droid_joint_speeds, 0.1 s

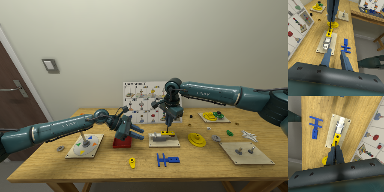R joints 99 31 -97 90 -84 89 -61, 500 -134 955, 1 -2 -100, 87 49 0, 4. L joints 74 43 -86 101 -58 41 -55, 457 9 925, 0 -85 -53, -100 0 0, 30. Torso joints 355. Base. Camera 120 -1 1313, 89 -1 -46, -1 -100 0

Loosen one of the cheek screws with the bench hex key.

[-0.03, 0.02, 0.04, -0.02, -0.02, -0.01, -0.65, 1.00, 0.00, 0.00, 0.00, 0.00, 0.00, 0.00, 0.00, 0.73, 0.000, 0.000, 0.000, 0.00]
